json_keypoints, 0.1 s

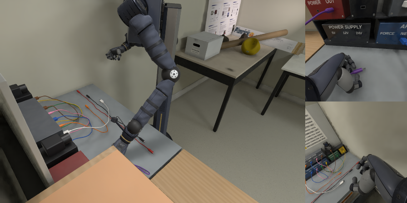R 281 -122 223, 3 85 -53, 100 -4 0, 15, tips 17 25 106, 18 68 107, 6 44 74, -10 40 66, -21 39 59. L 147 547 -2, 51 -9 -85, -19 -98 0, 10, tips 18 -29 107, 17 -65 108, 6 -44 74, -10 -40 66, -21 -39 60. Base. Camera -91 1106 786, 4 -81 -59, -99 -9 6
{"right": {"points": [277.0, -223.3, 286.6, 263.2, -121.2, 222.6, 298.4, -122.5, 222.6], "thumb": [17.4, 25.4, 106.2], "index": [17.6, 67.8, 107.4], "middle": [6.3, 43.6, 74.0], "ring": [-9.8, 40.2, 65.8], "little": [-21.0, 39.4, 59.1]}, "left": {"points": [85.0, 558.5, 100.1, 143.8, 532.2, -2.3, 149.4, 562.0, -2.2], "thumb": [17.6, -29.3, 106.6], "index": [17.4, -65.3, 108.0], "middle": [6.5, -43.7, 74.5], "ring": [-9.9, -39.7, 66.5], "little": [-21.4, -39.0, 59.9]}, "base": [0.0, 0.0, 0.000]}

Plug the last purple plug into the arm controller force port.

{"right": {"points": [277.1, -223.4, 286.6, 263.4, -121.3, 222.6, 298.2, -122.6, 222.6], "thumb": [18.0, 25.4, 106.6], "middle": [6.3, 43.5, 73.3], "ring": [-9.8, 40.1, 65.8], "little": [-21.5, 39.4, 58.5]}, "left": {"points": [85.0, 558.5, 99.0, 143.8, 532.4, -3.4, 149.4, 561.9, -3.3], "thumb": [17.5, -29.4, 106.6], "index": [17.2, -65.8, 107.9], "middle": [6.5, -43.8, 74.6], "ring": [-9.9, -39.7, 66.6], "little": [-21.3, -39.0, 60.0]}}
